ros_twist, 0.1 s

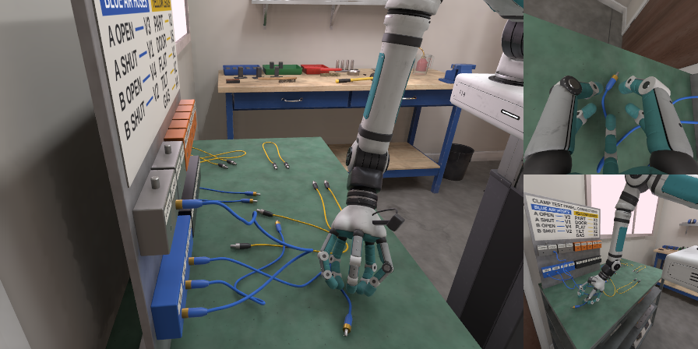R 494 318 51, 19 64 -75, 85 -49 -21, 49, tips 0 -33 146, 32 -10 146, 19 26 147, -19 27 146, -31 -10 146. Base. Camera 662 797 520, 0 -90 -45, -100 -1 1

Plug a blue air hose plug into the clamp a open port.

twist: {linear: {x: 0.010, y: 0.040, z: -0.058}, angular: {x: 0.02, y: -0.01, z: -0.02}}
gripper: {position: 0.050}
thumb: {thumb_x: 0.000, thumb_y: 0.000, thumb_z: 0.000}
index: {index_x: 0.000, index_y: 0.000, index_z: 0.000}
middle: {middle_x: 0.000, middle_y: 0.000, middle_z: 0.000}
ring: {ring_x: 0.000, ring_y: 0.000, ring_z: 0.000}
little: {little_x: 0.000, little_y: 0.000, little_z: 0.000}
cmd_vel: {linear: {x: 0.000, y: 0.000}, angular: {z: 0.00}}
